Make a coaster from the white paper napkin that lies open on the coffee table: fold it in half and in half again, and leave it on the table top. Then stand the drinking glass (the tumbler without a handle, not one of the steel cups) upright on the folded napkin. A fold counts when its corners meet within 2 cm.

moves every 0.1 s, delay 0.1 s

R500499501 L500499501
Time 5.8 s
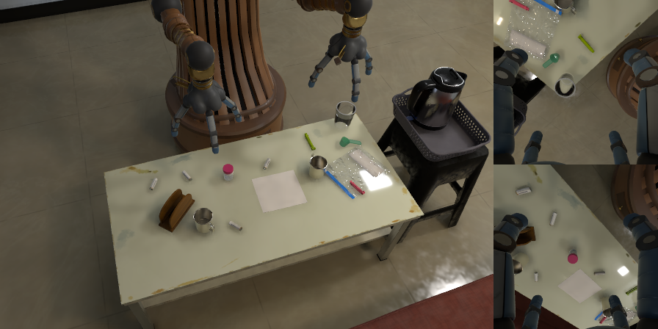C552 R465751489500600500595500530196t500390679i609500679m500609679r391500679e427702583 L581738536500600500405500469195t500610679i610500679m500390679r390500679e541702626

Ri503500499r497500499
Ri513500494r487500494
Ri523500489r477500489
Ri526500486r474500486
Ri522500486r478500486
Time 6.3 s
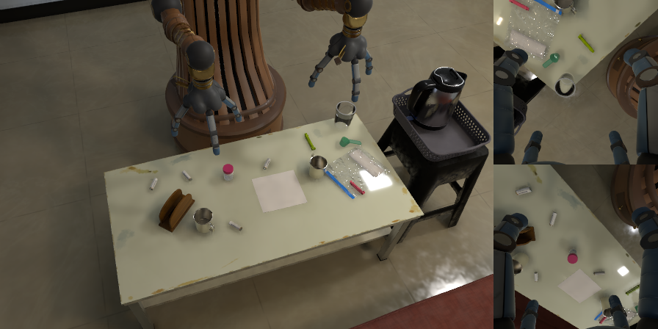C552 R465751489500600500595500530196t500390679i630500670m500609679r370500670e427702583 L581738536500600500405500469195t500610679i610500679m500390679r390500679e541702626

Ri516500488r484500488
hold
hold
R501500500t500501500
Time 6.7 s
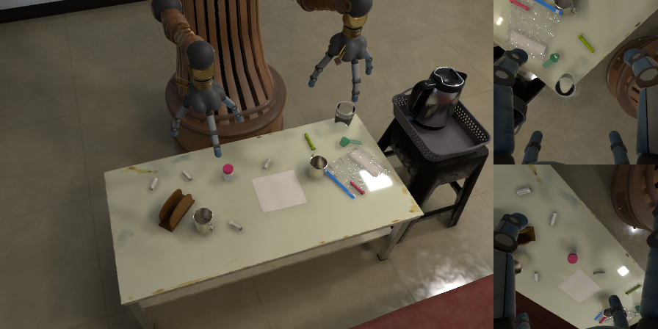C552 R465751489500600500595500530196t500390679i646500658m500609679r354500658e427702583 L581738536500600500405500469195t500610679i610500679m500390679r390500679e541702626

R507499496m500499500 L500498500499500499500
R516499492t500507502i498500502m500490503r502500502 L500496500498500499500
R524498488t500502500i499500500m500498500r501500500 L501495500497500499500
R529499486500501500500t500507499m500495499 L501494501497500499500
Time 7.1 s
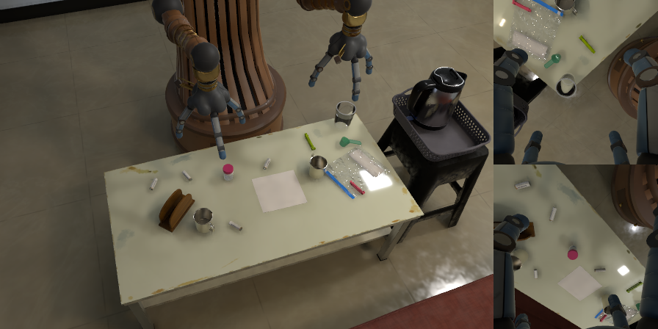C552 R472751486500600500595500530189t500395680i645500659m500604681r355500659e429701578 L582737535501600497405500469195t500610679i610500679m500390679r390500679e540702627

R533498484t500509499i501500499m500492498r499500499 L501494501498500499500
R535498483t500510499m500491499 L501494501497500499500
R535498484499501499500t500508500m500489500 L501493500496500498500
R534498485t500506500m500488500 L501491501496500498500
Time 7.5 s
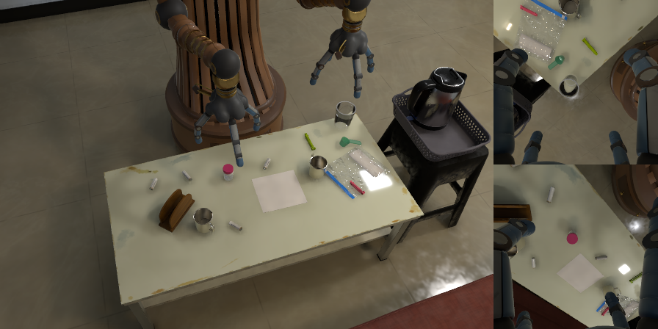C552 R487751478499600501596501529170t500405679i643500660m500595679r357500660e435697567 L582734535503600493405501469195t500610679i610500679m500390679r390500679e540702629

R535497484t500505500m500488500 L501490501495500497500
R535498483t500506500m500489500 L502490500495500497500
R535498483499501499500t500507500m500488500 L502490499495500498500
R533498484t500508500m500488500 L502490500495500498500
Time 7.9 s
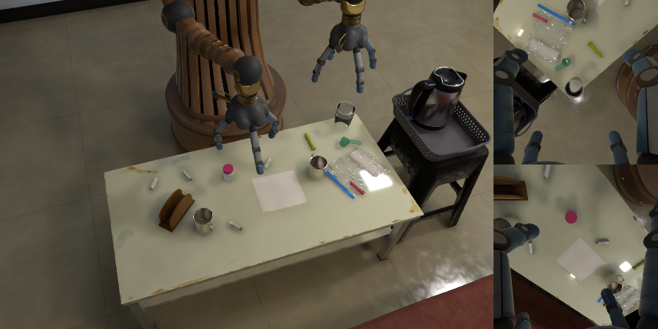C552 R502750471499600500596501528149t500413679i644500660m500581679r356500660e443692555 L583730535507599486405502469195t500610679i610500679m500390679r390500679e538703631

R534497484t500508500m500488500 L501492501496500498500
R534497483t500508500m500488500 L501494501497500498500
R533497483500501499500t500508500m500488500 L501495500497500499500
R531497485t500508500m500488500 L500495501497500499500
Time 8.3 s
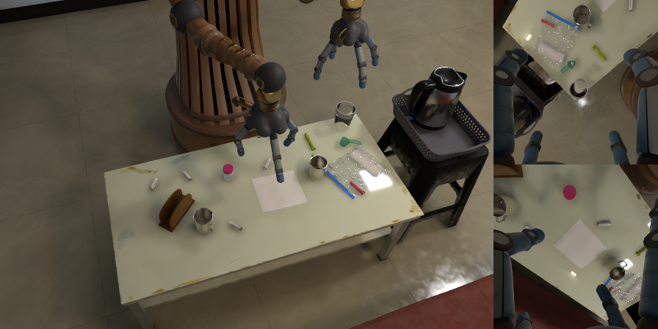C552 R517750463499600501596500527124t500423679i644500660m500566679r356500660e453684544 L584727535509598481405503469195t500610679i610500679m500390679r390500679e537703634

R525497487499501499500t500508500m500488500 L500495501498500499500
R519498491t500510500m500495500 L500495501498500499500
R509499495t500512500m500495500 L500496500
R502499499t500512500m500496500
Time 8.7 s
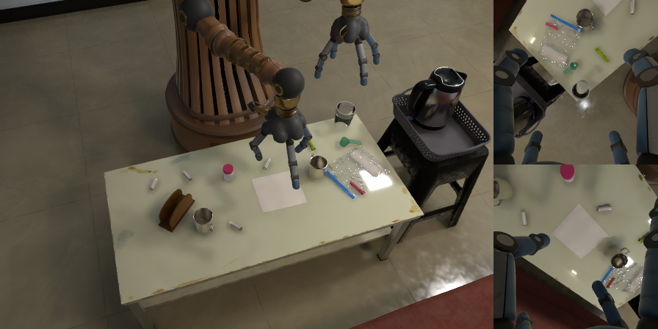C552 R526749459500600500597500526103t500435679i644500660m500557679r356500660e459678538 L585726535510597478405503469195t500610679i610500679m500390679r390500679e537703635

Rt500512500
Rt500505499i501500499m500490498r499500499
Rt500501500i502500498m500499500r498500498
Rt500503499m500497499
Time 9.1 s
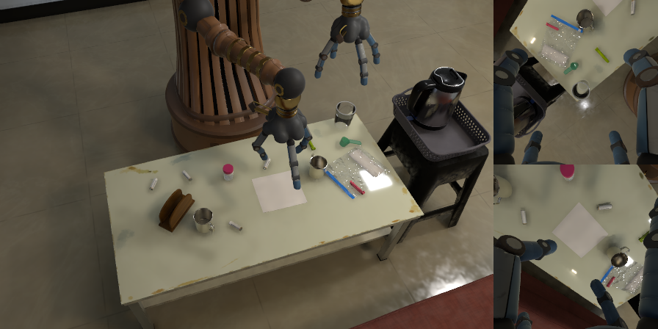C552 R526749459500600500597500526086t500444678i643500660m500549678r357500660e459678539 L585726534510597478405503469195t500610679i610500679m500390679r390500679e537703635

Rt500503501i504500496m500504501r496500496 L499499501
R498498501 L498499501
hold
L499499501
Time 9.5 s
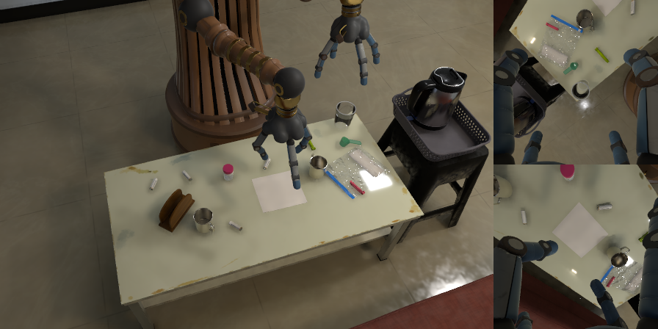C552 R526749459500600500597500526086t500447679i643500660m500553679r357500660e458679539 L584725535510597478405503469195t500610679i610500679m500390679r390500679e537703635

hold
R500499500
R500500500r495500496 L499500501
R499505500e502504498 L499505501e500506499
R499511501r497500497e502511499 L499511500e501512499
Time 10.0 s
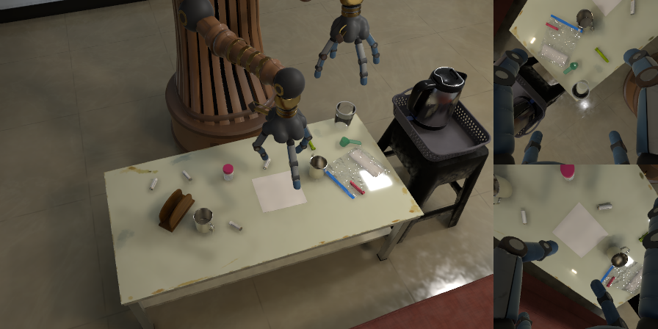C552 R526750458500600500597500526086t500447679i643500660m500553679r354500658e459679539 L584727535510597478405503469195t500610679i610500679m500390679r390500679e537703635

R499516501e502516499 L499516500e501518499
R500521500e501518498 L499521500e500520500
R499525501e501519498 L500525501e499521501
R499522501e501519498 L500522501e500520500
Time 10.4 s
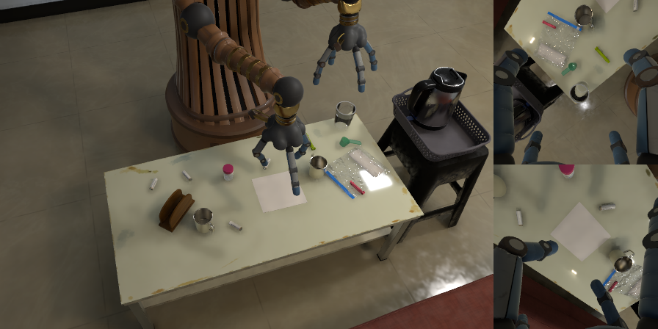C552 R526760458500600500597500526086t500447679i643500660m500553679r354500657e459687539 L584736535510597478405503469195t500610679i610500679m500390679r390500679e537712636

R499518501e501518498 L499518501e500520499
R499518500e501518498 L499518500e500520499
R499520501e502518498 L500519500e500520499
R499519501e502518499 L499518500e501520499
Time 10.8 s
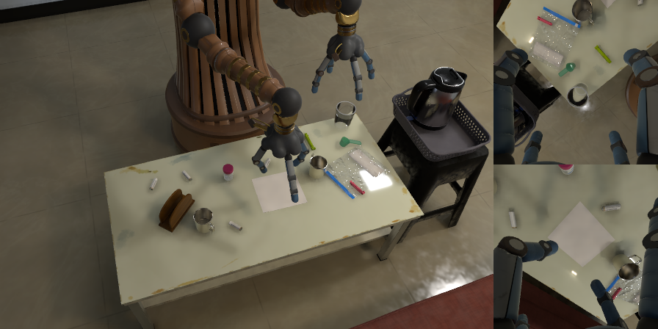C552 R526769459500600500597500526086t500447679i643500660m500553679r354500657e459696539 L585745535510597478405503469195t500610679i610500679m500390679r390500679e536720636

R499518501e501518498 L499518500e501520499
R500517500e501518498 L499518500e501520499
R500518500e502518498 L500518501e500520499
R499518501e501518498 L500518501e500520499
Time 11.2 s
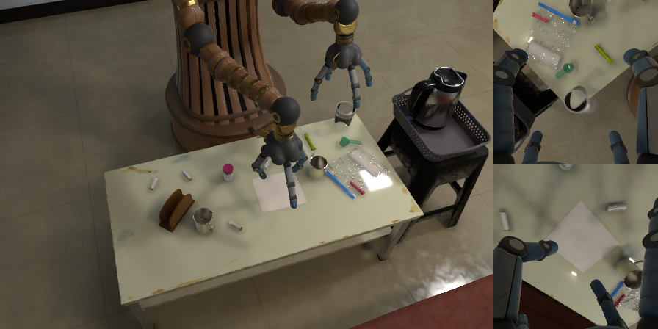C552 R526777458500600500597500526086t500447679i643500660m500553679r354500657e459704539 L584753535510597478405503469195t500610679i610500679m500390679r390500679e537729636

R499518501e501518498 L500518501e500520499
R499518500e501518498 L499518500e500520499
R499519500e502518498 L499519500e501520499
R499519501e501519499 L499519500e501520499
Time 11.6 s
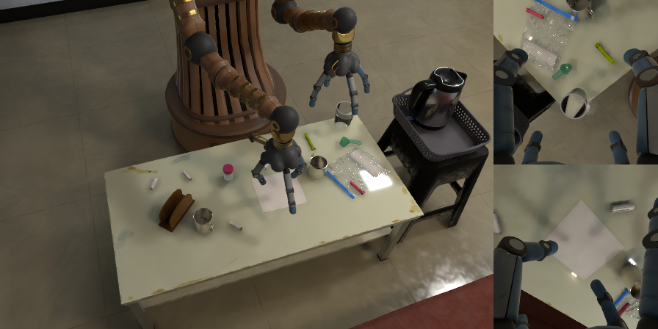C552 R526785458500600500597500526086t500447679i643500660m500553679r354500657e459713539 L585762535510597478405503469195t500610679i610500679m500390679r390500679e537737636

R500517501e501519499 L499517500e501520498
R500513501e501518498 L500512501e501520496
R499507500e501512498 L499507501e501514497
R499501500
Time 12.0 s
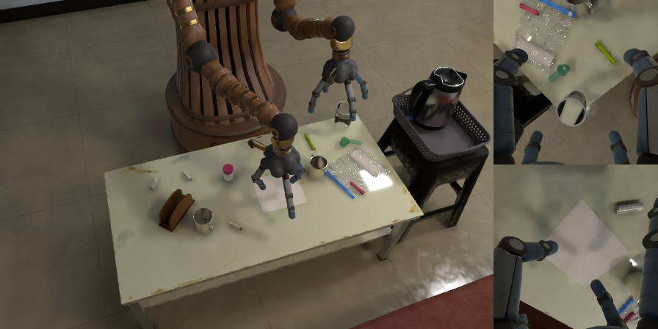C552 R526792459500600500597500526086t500447679i643500660m500553679r354500657e459721539 L585768535510597478405503469195t500610679i610500679m500390679r390500679e537745635

hold
hold
hold
hold
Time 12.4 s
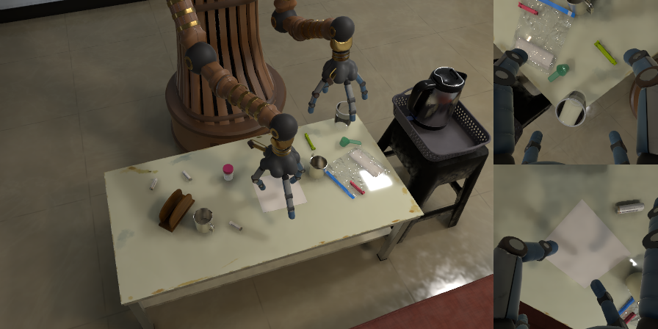C552 R526791459500600500597500526086t500447679i643500660m500553679r354500657e459721539 L584768535510597478405503469195t500610679i610500679m500390679r390500679e537745635

R502504506
R505510511500499500500
R505518512
R503523509 L500499500
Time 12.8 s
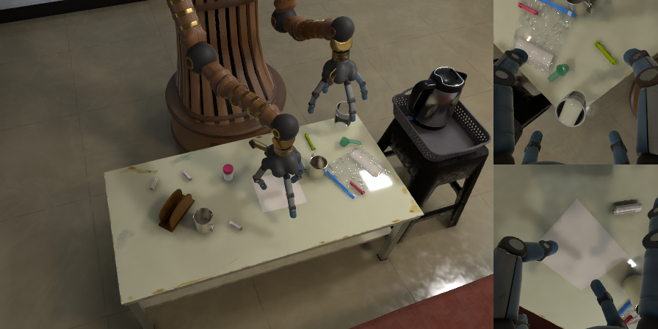C552 R528796462500600500596500527086t500447679i643500660m500553679r354500657e459722541 L584768535510597478405503469195t500610679i610500679m500390679r390500679e537745635

R501523505
R500518502
R499511501
R499506501
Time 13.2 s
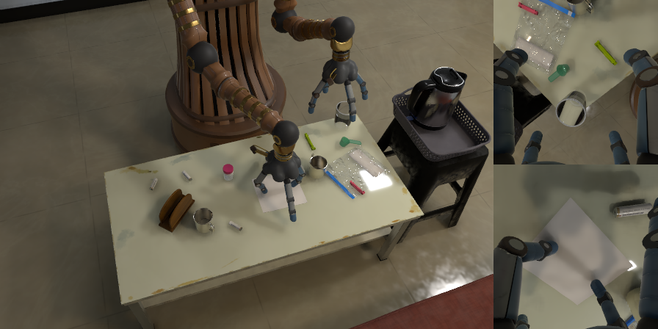C552 R528804463500600500596500527086t500447679i643500660m500553679r354500657e460722541 L585768535510597478405503469195t500610679i610500679m500390679r390500679e537745635

hold
hold
Rt500499499
Rt500506500i503500497m500495500
hold
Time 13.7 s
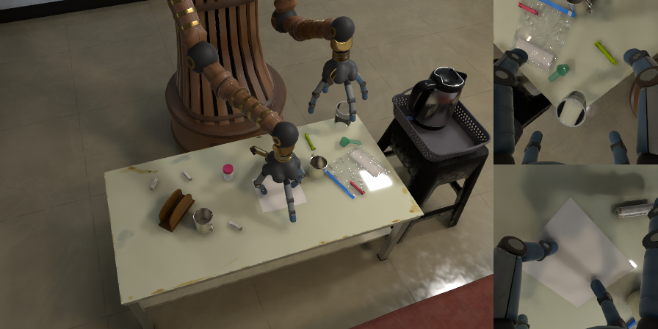C552 R528805463500600500596500527085t500448679i643500660m500552679r354500657e460722541 L585768535510597478405503469195t500610679i610500679m500390679r390500679e537745635

Rt500505500m500495500
Rt500506500m500495500
Rt500506500m500495500
Rm500495500
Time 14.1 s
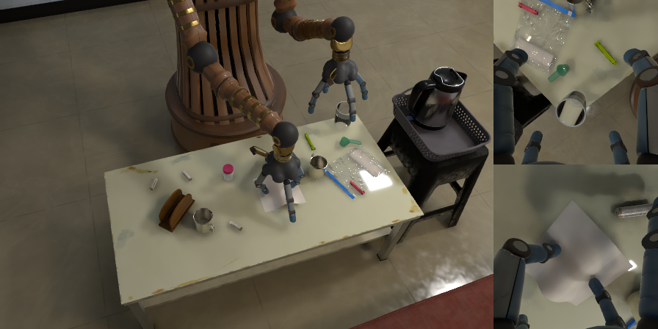C552 R528805463500600500596500527070t500456679i642500661m500546679r354500657e460722541 L584768535510597478405503469195t500610679i610500679m500390679r390500679e537745635

Rt500505500m500495500
Rt500505500m500495500
Rt500505500m500495500
Rt500505500m500495500
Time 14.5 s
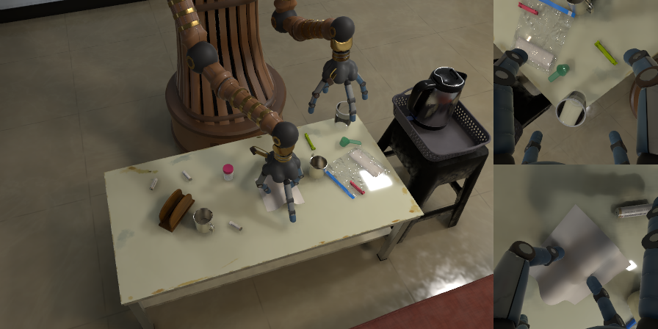C552 R528805463500600500596500527058t500463679i642500661m500540679r354500657e460722541 L585768535510597478405503469195t500610679i610500679m500390679r390500679e537745635

Rt500505500m500495500
R500500500t500505500m500495500
Rt500505500m500495500
Rt500505500m500495500
